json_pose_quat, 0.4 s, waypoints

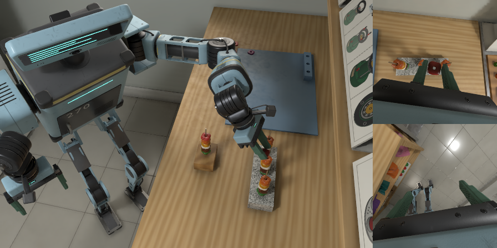R 431 -291 243, 0 0 -100, 0 -100 0, 110. L 693 294 208, 50 26 -82, 46 -89 0, 33. Base. Camera 1048 -246 1055, -53 38 -76, 62 78 -4
{"right": {"position": [0.431, -0.291, 0.243], "rotation": [0.001, 1.000, 0.000, 0.001], "gripper": 0.110}, "left": {"position": [0.693, 0.294, 0.208], "rotation": [0.071, -0.928, -0.224, -0.289], "gripper": 0.033}, "base": [0.000, 0.000, 0.000]}

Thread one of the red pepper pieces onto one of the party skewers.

{"right": {"rotation": [0.000, 1.000, 0.000, 0.001]}, "left": {"position": [0.736, 0.264, 0.206], "rotation": [0.064, -0.932, -0.198, -0.296], "gripper": 0.024}}
